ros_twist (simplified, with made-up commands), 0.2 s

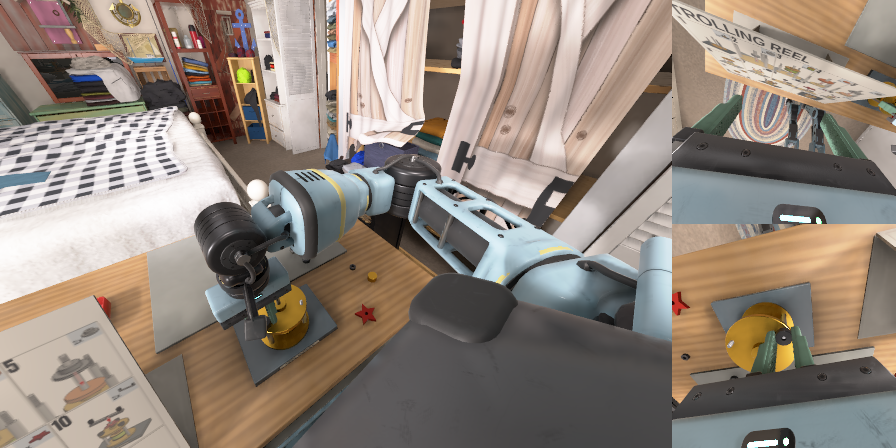R 419 -95 107, 1 0 -100, 6 100 0, 21. L 436 283 338, 0 0 -100, 0 -100 0, 110. Base. Head -42 39. Camera 178 -57 503, 58 -52 -63, -66 -75 0

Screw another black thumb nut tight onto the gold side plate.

right_twist: {linear: {x: 0.000, y: 0.000, z: 0.000}, angular: {x: 0.03, y: 0.03, z: -2.17}}
right_gripper: {position: 0.007}
left_twist: {linear: {x: 0.000, y: 0.000, z: 0.000}, angular: {x: 0.00, y: 0.00, z: 0.00}}
left_gripper: {position: 0.110}
cmd_vel: {linear: {x: 0.000, y: 0.000}, angular: {z: 0.00}}
head: {pan: 0.00, tilt: 0.00}
